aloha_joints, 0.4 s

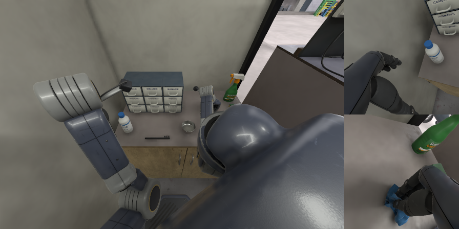R joints 64 31 -12 80 -20 -85 42, 309 -659 18, -3 2 -100, -12 -99 -1, 0, tips 16 38 126, 21 54 126, 3 50 127, -13 47 121, -28 49 109. L joints -66 63 22 98 -54 -115 7, 424 -61 281, 0 0 -100, -100 0 0, 96, tips 15 12 123, 21 -106 124, 4 -106 125, -13 -107 122, -28 -104 102. Torso joints 573. Head -45 48. Camera 88 -58 612, 47 -47 -75, -71 -71 0
[-1.143, 1.091, 0.383, 1.718, -0.941, -2.015, 0.125, 1.00, 0.015, 0.012, 0.123, 0.021, -0.106, 0.124, 0.004, -0.106, 0.125, -0.013, -0.107, 0.122, -0.028, -0.104, 0.102, 1.111, 0.538, -0.210, 1.399, -0.343, -1.479, 0.725, 0.00, 0.016, 0.038, 0.126, 0.021, 0.054, 0.126, 0.003, 0.050, 0.127, -0.013, 0.047, 0.121, -0.028, 0.049, 0.109, 0.573, -0.784, 0.839]

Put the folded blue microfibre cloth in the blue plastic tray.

[-1.143, 1.091, 0.383, 1.721, -0.941, -2.016, 0.124, 1.00, 0.015, 0.012, 0.123, 0.021, -0.106, 0.124, 0.004, -0.106, 0.125, -0.013, -0.107, 0.122, -0.028, -0.104, 0.102, 1.115, 0.547, -0.197, 1.464, -0.326, -1.521, 0.692, 0.00, 0.017, 0.060, 0.118, 0.020, 0.042, 0.121, 0.004, 0.043, 0.123, -0.013, 0.047, 0.121, -0.028, 0.048, 0.109, 0.572, -0.784, 0.839]
